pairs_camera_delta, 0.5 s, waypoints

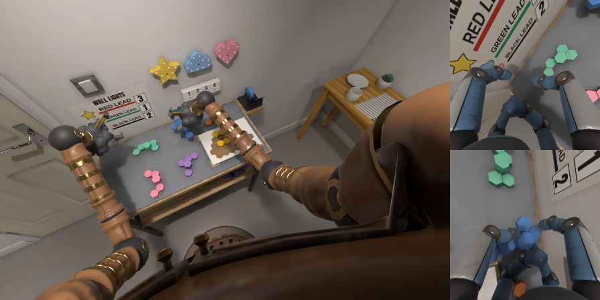R -237 -146 1025, -55 22 81, 36 -81 46, 32, tips 0 -26 180, 52 0 179, 0 25 180, 26 0 113. L -534 -45 858, -16 -3 99, 96 -25 14, 50, tips 0 35 179, 52 0 179, 0 -35 179, 26 0 113. Base. Camera 916, 0 -50 -87

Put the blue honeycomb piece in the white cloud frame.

R: position x=+11 y=-6 z=-16 rotation rx=-0.1 ry=+1.8 rz=+3.1 grip=-15 thumb thumb_x=+0 thumb_y=+9 thumb_z=-4 index index_x=+1 index_y=+0 index_z=+1 middle middle_x=+0 middle_y=-12 middle_z=-6 ring ring_x=+0 ring_y=+0 ring_z=+1 | L: grip=+1 index index_x=+0 index_y=+0 index_z=+0 middle middle_x=+0 middle_y=+0 middle_z=+0 ring ring_x=+0 ring_y=+0 ring_z=+0 | base forward=+0 left=+0 turn_left=+0.0
